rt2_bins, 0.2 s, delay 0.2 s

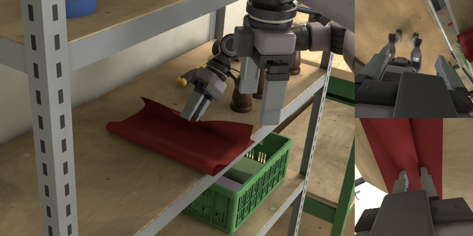R 395 -530 976, 55 35 -76, -55 -53 -64, 28. L 399 -57 1263, 0 0 -100, 0 -100 0, 94. Camera 664 623 1621, -18 -86 -48, -98 18 5

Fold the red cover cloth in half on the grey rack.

0 123 125 139 128 128 127 178 128 128 128 128 128 128 0
